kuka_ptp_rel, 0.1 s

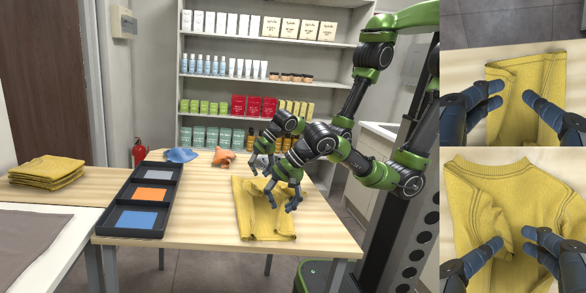R joints -27 12 100 -12 -74 -162, 549 -7 79, 0 0 -100, -99 -15 1, 22, tips 0 -20 146, 12 19 147, -12 19 146. L joints 11 6 113 14 -82 160, 540 287 111, 0 0 -100, 98 -19 0, 22, tips 0 21 145, 12 -19 147, -12 -19 146. Torso joints 646. Base. Camera 776 965 534, -5 -94 -34, -100 2 8

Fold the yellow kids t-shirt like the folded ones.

R: PTP_REL {A1 0.18, A2 0.58, A3 -2.20, A4 -0.23, A5 1.63, A6 0.66}
R: GRIP(22.0)
L: GRIP(22.1)
